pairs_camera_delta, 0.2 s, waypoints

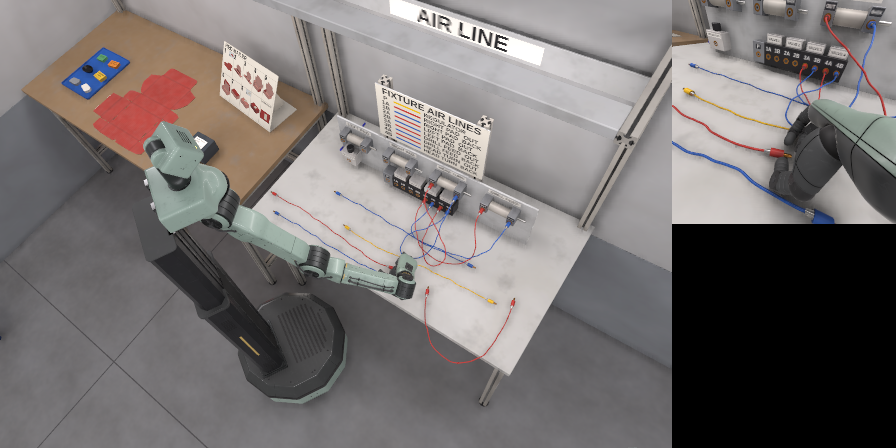R 241 183 2096, -25 26 93, 52 -78 35, 13, tips 23 34 129, 23 79 130, 8 53 89, -13 49 79. Base. Camera 1925, -15 -49 -86

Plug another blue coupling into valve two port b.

position x=-4 y=-10 z=-15 grip=-2 thumb thumb_x=+0 thumb_y=+1 thumb_z=-1 index index_x=+1 index_y=-2 index_z=+0 middle middle_x=+0 middle_y=+0 middle_z=+0 ring ring_x=+0 ring_y=+0 ring_z=+0 | base forward=+0 left=+0 turn_left=+0.0
